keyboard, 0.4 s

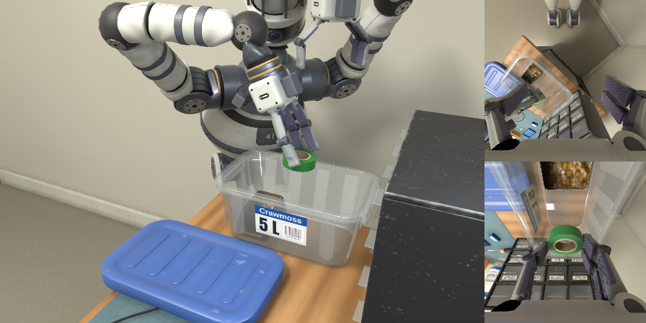R 106 320 708, 41 89 -20, 44 0 90, 59. L 180 198 857, 0 100 0, 95 0 32, 120. Camera 511, 0 44 90, 100 0 0

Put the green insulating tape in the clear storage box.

R> d9 f41 s4 x9
